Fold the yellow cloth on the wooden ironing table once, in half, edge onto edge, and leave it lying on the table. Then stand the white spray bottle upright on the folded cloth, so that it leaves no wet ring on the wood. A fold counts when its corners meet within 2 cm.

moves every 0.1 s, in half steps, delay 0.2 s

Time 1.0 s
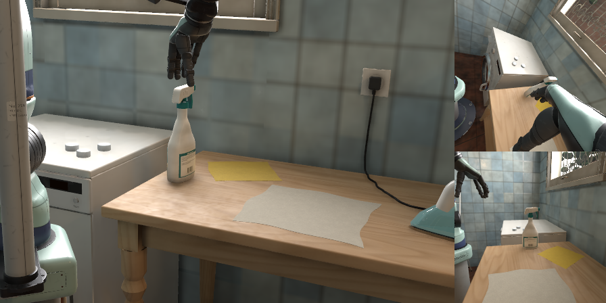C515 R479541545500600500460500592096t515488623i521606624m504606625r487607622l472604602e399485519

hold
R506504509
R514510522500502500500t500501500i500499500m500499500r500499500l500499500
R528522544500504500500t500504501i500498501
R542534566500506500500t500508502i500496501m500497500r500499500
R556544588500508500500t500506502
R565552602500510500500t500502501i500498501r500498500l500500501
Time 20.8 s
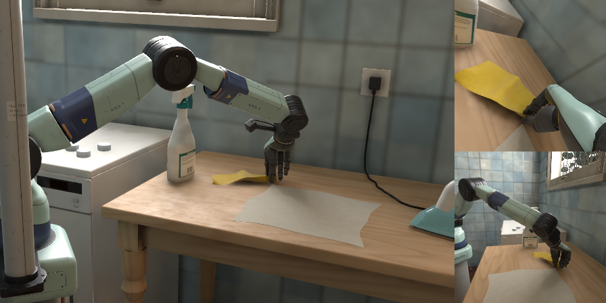C515 R539620625500600500485500599000t516537626i522549625m506551627r488548622l472549610e472534550

R508498478542500507500
R508498478546500506500
R508498478546500508500
R506498479546500508500
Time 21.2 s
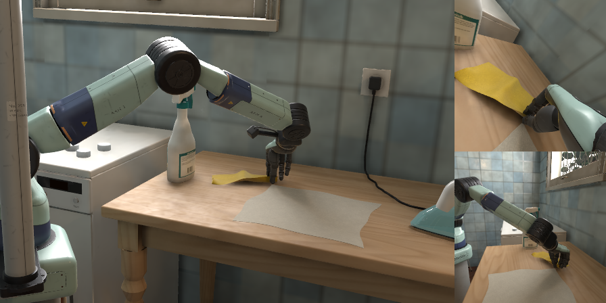C515 R539620624498599515485485598000t516537626i522549625m506551627r488548622l472549610e474535544

R508498478546500508500
R509498480544500506500
R507494484533500504500t502527488i498491496m499493495r499504500l499504500
R505488491519500503500t500514495i499498498m499499497r500505500l500505500
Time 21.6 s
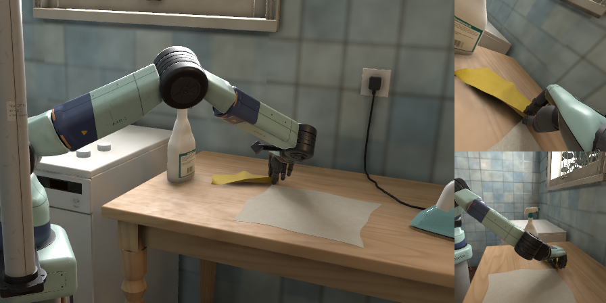C515 R540619621494592539486460591000t516537626i522549625m506551627r488548622l472549610e480539531

R501476492t499492498i500515500m499512499r500516500l500515500
R500464490t500500499i500505500m499505499r500506500l500506500
R499448484t500487499i500516499m499513499r501509499l501509500
R497436480498500500500t500494500i500506500m500506500r500505500l501506499
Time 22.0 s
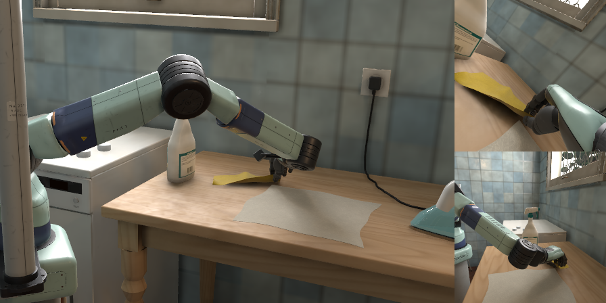C515 R541617619493587549487450586005t515537624i521557625m505557625r487558622l472559610e482543524

R488434478490500500500t500487500i500512500m500512500r500509500l500510500
R476438480479500498500t500495500i500504500m500505500r500508500l500508500
R458442483467500496500t500487500i500512500m500513500r500510500l500514500
R447442485458500493500t500496500i500504500m500504500r500506500l500506500
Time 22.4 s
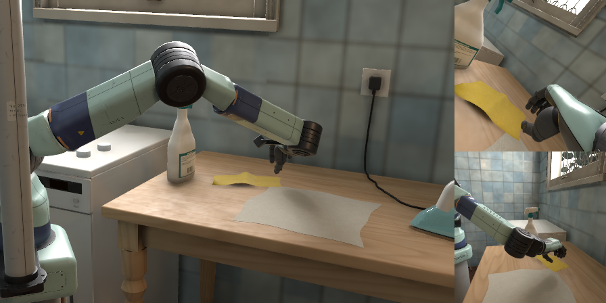C515 R540607616493588547487452587028t515525624i521569625m504568625r487566622l472569609e479536522

R438440484452500492500t500486500i500514500m500513500r500513500l500514500
R436442485452500492500t500496500i500504500m500504500r500507500l500504500
R439444486454500492500t500485500i500514500m500514500r500515500l501512498
R445452487458500493500t500496500i500503500m500504500r500505500l501503499
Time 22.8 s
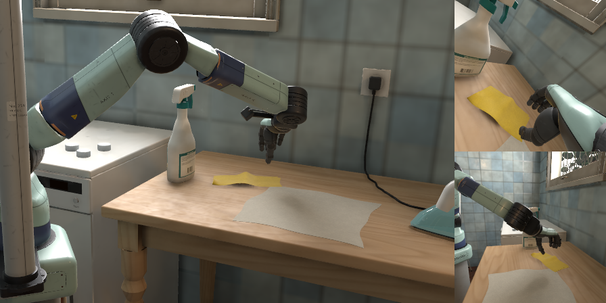C515 R532598613496596526485473595051t515514624i521580626m504580625r487579622l472584610e469521526

R457460489467500496500t500488500i500511500m500511500r500512500l500510497
R470472493475500496500l500506498
R483482495l500504499
Rl500502499
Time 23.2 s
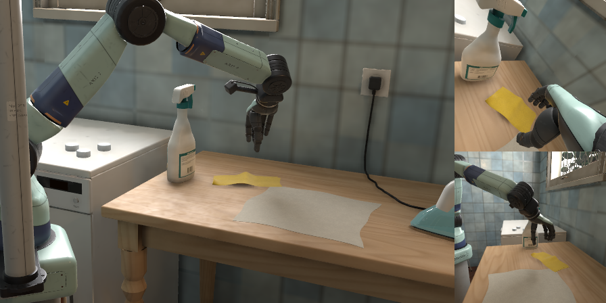C515 R523590610499600505485495599072t515503625i521591626m504591626r487591622l472592608e456509532

hold
hold
hold
R494486503500496500500t500501500r500499500l499502499
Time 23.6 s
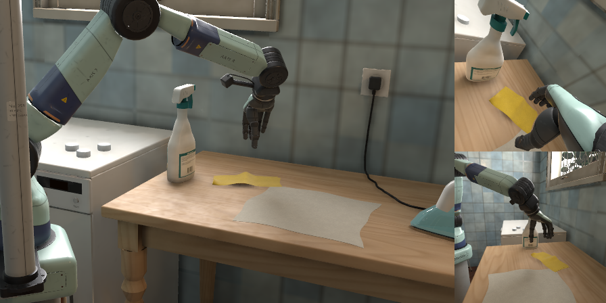C515 R522589610500600500485500599080t515499624i521594626m504594625r487595622l473593608e453507534

R489470506500490500500i500501500r500498500l499501500
R479442508500482500500t500505501i499498500m500499500
R473418511500476500500t500503500i500497500m500497500r500497500l500501500
R466396512500470500500t500506500i500498500m500498500r500498500
R462384515500466500500t500501500i500497500m500497500r500497500l500498501
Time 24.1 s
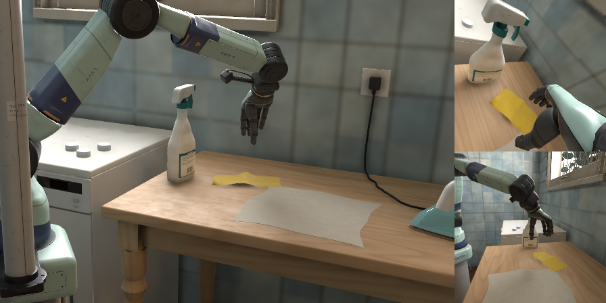C515 R520585610500600500480500598078t515501625i521594626m504594625r487593622l472593608e453506534

R458376516498464500500t500504500
R456374516498462500500t500510500i500494500m500496500r500497500l500497501
R451376519498462502500t500501500i500499500m500499500
R447382520500460502500t500507500i500495500m500496500r500498500
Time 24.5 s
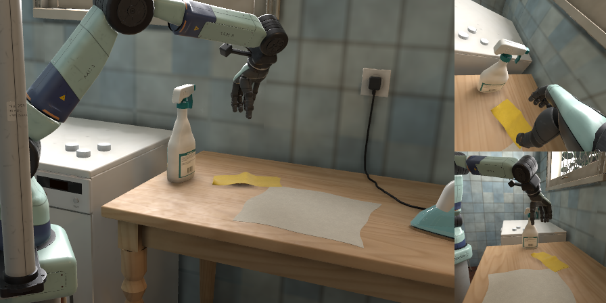C515 R515567612501600500463500593070t515505625i521590626m504590625r487590622l472592608e450504535

R437402523500458502500t500496500i500499500m500498500
R431424524500454500500
R427452525498454500500
R428470527498452500500
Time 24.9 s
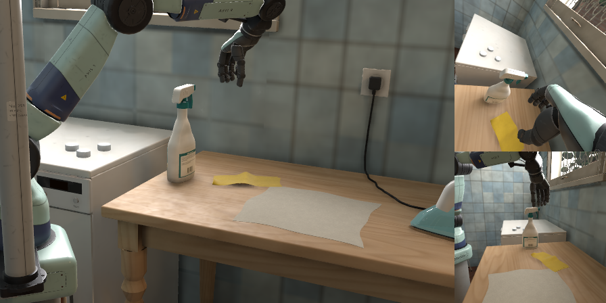C515 R506548616500600500444500583060t515511625i521586626m504587625r487588622l472590609e449504538

R428488527498452502500
R424498528500452502500
R420508528500452502500
R420510528500454500500
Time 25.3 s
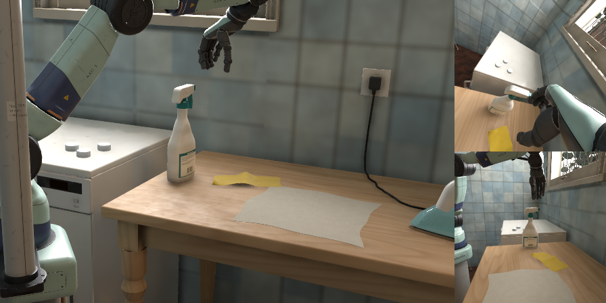C515 R494541620501600500424501565064t515507625i521586626m504587625r487588622l472590609e448505542

R424512528500456500500
R431510524500462500500
R445510520500468502500
R460506515500478502500
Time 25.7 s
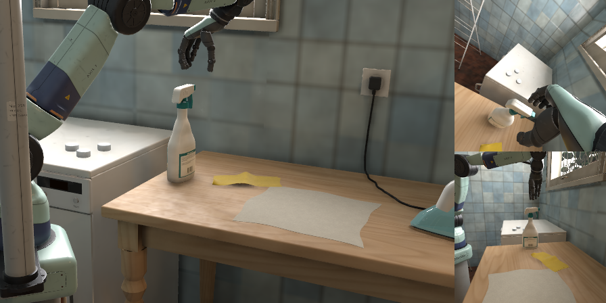C515 R482543624501600500410500543064t515507625i521586626m504587625r487588622l472590609e446504546

R477504508500486500500
R489502504500494500500
hold
hold
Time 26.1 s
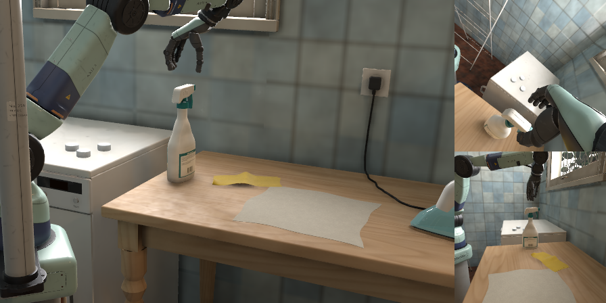C515 R474544627500600500404500529064t515507625i521586626m504587625r487588622l472590609e444504548

hold
hold
R511500494502506500500t500501500m500499500r500499500l500499500
R524502484502512500500t500505500i500497500m500498500r500498500l500498500
R545504468506522501500t500501500i500499500m500499500
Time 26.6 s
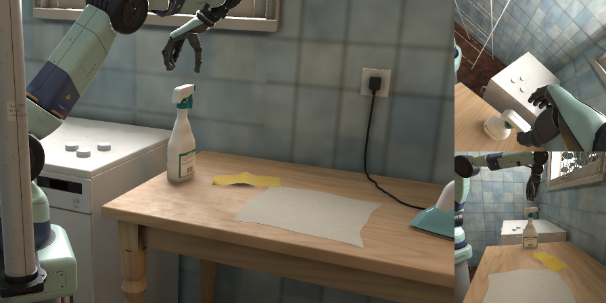C515 R473544627500600500404500528064t515507625i521586626m504587625r487588622l472590609e444504548

R561506455508532501500t500507500i500496500m500497500r500498500l500498500
R575508444512540500500t500501500i500499500m500499500r500498500
R581510439512544500500t500507499i500496499m500497499r500497500l500498500
R581516441514546500500t500501500i500499500m500499500
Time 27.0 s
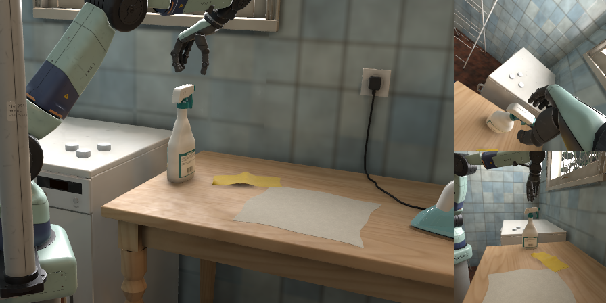C515 R480545622500600503408499540057t515512625i521583626m504584626r488585622l472587609e445503544

R576526446514548500500t500506499i500496500m500497500r500498500l500498500
R565544452514548500500t500498500i500500501m500499500
R554562460514548500500t500499500i500499500r500498500l500498500
R538588473514548500500t500497500m500499500
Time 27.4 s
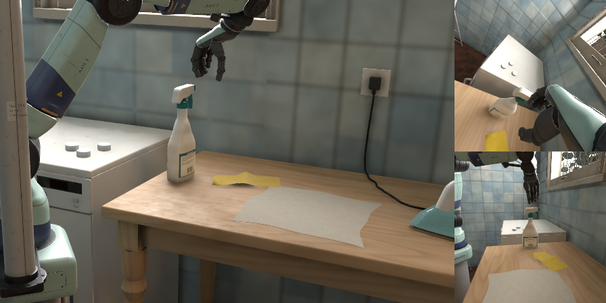C515 R493548613502599511422495562050t515516624i521580626m504582625r488583622l472584609e443500534

R525608483514548500500t500501500m500499500r500498500l500498500
R513626492514548500500t500505500i500498500l500499500
R504636497514546500500t500501500m500498500r500498500l500498500
R498640500514546500500t500503500i500497500l500499500
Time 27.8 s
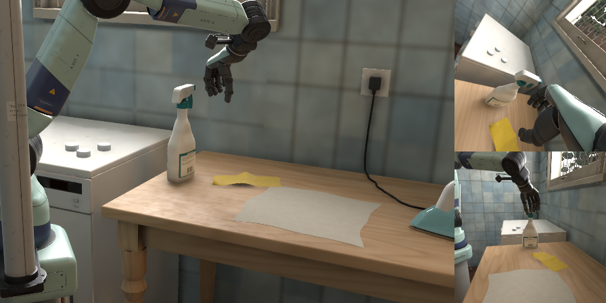C515 R500562609505598518441489580051t515514624i521580626m504581625r488581622l472582609e440497528

R496642503512546500500t500499500i500499500m500500501r500498500l500498500
R496642503512546498500t500505500i500497500m500499500l500499500
R495642505512546498500t500499500i500499500m500499500r500498500l500499500
R494634503512542498500t500504499i500497499m500498499l500499500e548526475
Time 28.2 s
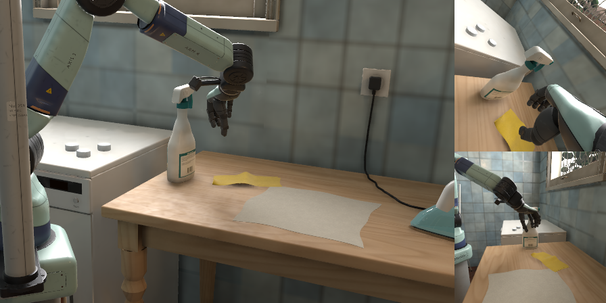C515 R500584610510597523464482591046t515517624i521577626m504580626r488579622l472580609e439496525

R494622503512538500500t500499500i500501500m500497500e560534469
R496598501510530500500t500499500i500501500m500498500
R496572503506524499500
R498540502
